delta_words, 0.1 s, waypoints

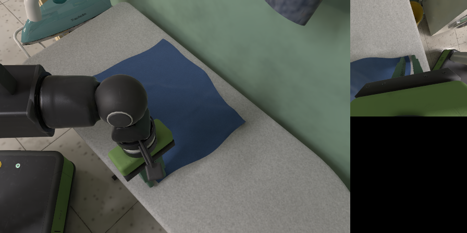R -16 566 121, 17 97 -20, -77 0 -64, 22. Camera 1462, 5 90 43, 100 -5 0

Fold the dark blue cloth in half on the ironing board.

R down 1 tipleft 1
